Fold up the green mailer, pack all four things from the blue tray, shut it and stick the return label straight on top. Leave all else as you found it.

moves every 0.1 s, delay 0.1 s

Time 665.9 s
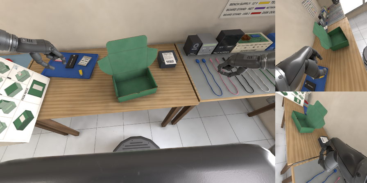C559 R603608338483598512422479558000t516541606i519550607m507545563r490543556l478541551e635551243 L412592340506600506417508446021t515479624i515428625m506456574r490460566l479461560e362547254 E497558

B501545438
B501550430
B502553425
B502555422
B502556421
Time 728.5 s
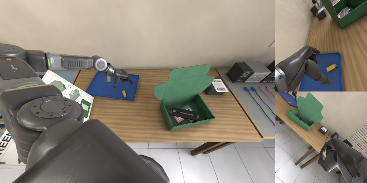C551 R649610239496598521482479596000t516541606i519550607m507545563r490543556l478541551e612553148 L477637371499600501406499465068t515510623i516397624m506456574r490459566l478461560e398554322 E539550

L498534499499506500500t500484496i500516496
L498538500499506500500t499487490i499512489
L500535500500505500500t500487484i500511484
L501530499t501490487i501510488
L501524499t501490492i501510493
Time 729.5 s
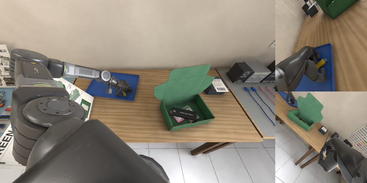C551 R649610239496598521482479596000t516541606i519550607m507545563r490543556l478541551e611553148 L477660370499600500404499473020t516478606i517430606m506457574r490459565l479461559e405563329 E539550

Lt500497500i500503500r500500499l500500499
Lt500502501i499496502m500500502r500500501l500500501
Lm500500501
hold
L500500500i500499500
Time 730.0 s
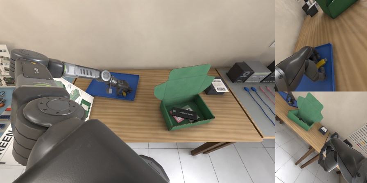C551 R649610239496598521482479596000t516541606i519550607m507545563r490543556l478541551e611553148 L477660370499600500404499473020t517477607i517429608m506457574r490460566l478461559e405563329 E539550

L500501500
hold
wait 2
Lt501495500i501505500
hold
Li501505500
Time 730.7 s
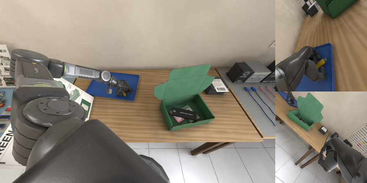C551 R649610239496598521482479596000t516541606i519550607m507545563r490543556l478541551e611553148 L477661370499600500404499473014t517474607i518432608m506457574r490460566l478461559e405563329 E539550

Li500505500
Lt500499500i500505500
Lt500498500i500505500
Lt500497500i501505500
Lt500496500i501505500
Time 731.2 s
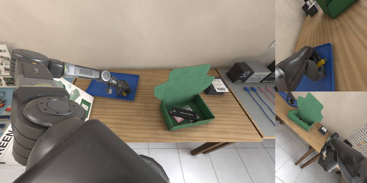C551 R649610239496598521482479596000t516541606i519550607m507545563r490543556l478541551e611553148 L477661370499600500404499473008t517471607i518439608m506457574r490460566l478461559e405563329 E539550

Lt500500499i500501499
L500501500t500498498i500503498m500500498r500500499l501500499
Lt501496497i501504497m500500497r500500497l501500497
Li501504498m500500497
L500501501t500496498i501505498m500500497r500500497l501500497
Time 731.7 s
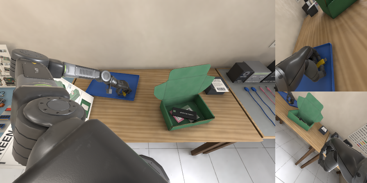C551 R649610239496598521482479596000t516541606i519550607m507545563r490543556l478541551e611553148 L477661370499600500404499473006t518469606i518439608m506457571r490460563l479461557e405563329 E539550

Lm500500497r500500497l501500498
Lm500500497l500500498
Lm500500497r500500497l500500498
hold
Lm500500497r500499497l500499498
hold
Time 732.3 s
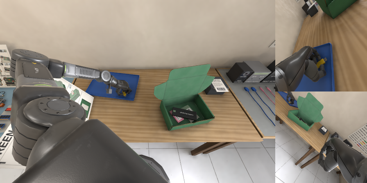C551 R649610239496598521482479596000t516541606i519550607m507545563r490543556l478541551e611553148 L477661370499600500404499473006t518469606i518439608m506457566r490460559l479460553e405563329 E539550

hold
Lm500499498r500499499l500499499
hold
hold
Lm500499499r499499499l500499499
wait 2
L500497501
L500494501
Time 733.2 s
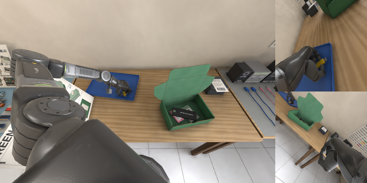C551 R649610239496598521482479596000t516541606i519550607m507545563r490543556l478541551e611553148 L477661370499600500404499473007t518469606i518439608m506455563r490458556l478458551e405563329 E539550

L500491501
L500490500
L500487500
L500483501
L500476501
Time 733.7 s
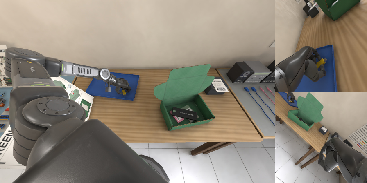C551 R649610239496598521482479596000t516541606i519550607m507545563r490543556l478541551e611553148 L477655370499600500404499473007t518469606i518439608m506455563r490458556l478458551e403561327 E539550

L501469501
L501460500
L502456500
L502469500
hold
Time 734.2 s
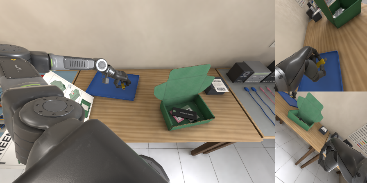C551 R649610239496598521482479596000t516541606i519550607m507545563r490543556l478541551e612553148 L477637371499600501404499473007t518469606i518439608m506455563r490458556l478458551e398554323 E539550

hold
L500500501
hold
L504497492499498502500
L511492477497493506500
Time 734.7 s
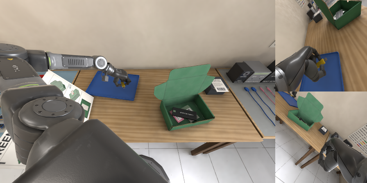C551 R649610239496598521482479596000t516541606i519550607m507545563r490543556l478541551e612553148 L477637369498600500404498472007t518469606i518439608m506455563r490458556l478458551e398554323 E539550

L517487464496488509500
L520485459495486511500
L522485457495485511500
L525487456495487510500
L528490455496490509500
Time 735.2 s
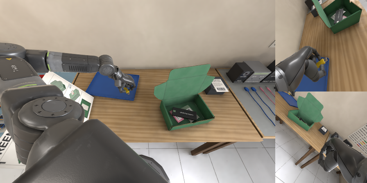C551 R649610239496598521482479596000t516541606i519550607m507545563r490543556l478541551e611553148 L486630349482598490414480453007t518469606i518439608m506455563r490458556l478458551e400555325 E539550

L531494454495494509500
L533496454495496507500e536521529
L537495456496497505500e544522531
L540493461498497503500e550524530
L544493465499497501500
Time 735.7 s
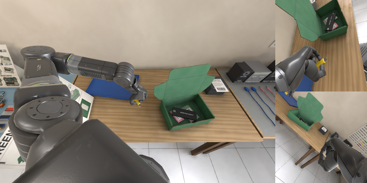C551 R649610239496598521482479596000t516541606i519550607m507545563r490543556l478541551e611553148 L503627327473595483421468448007t518469606i518439608m506455563r490458556l478458551e418566338 E539550

L547494469500498499500
L548494477502497498500
L550494486503496497500
L552496498504494495500
L554499508505492494500e552510504
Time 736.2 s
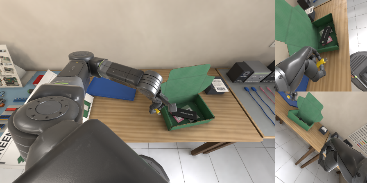C551 R649610239496598521482479596000t516541606i519550607m507545563r490543556l478541551e611553148 L528625317478596484423473442007t518469606i518439608m506455563r490458556l478458551e448577347 E539550

L554500514506491493500e547507501
L554500515506491493500e545506499
L554500515506491493500
L553502514506491493500
L549509514507491493500
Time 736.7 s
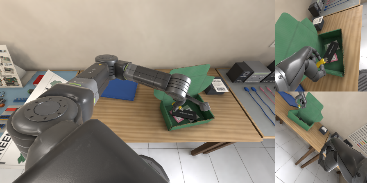C551 R649610239496598521482479596000t516541606i519550607m507545563r490543556l478541551e611553148 L556625324490599491431487428007t518469606i518439608m506455563r490458556l478458551e471580346 E539550

L541520514507491493500
L530532513506492494500
L519540511504494496500e513518489
L507544506e505517491
L500542502501499499500
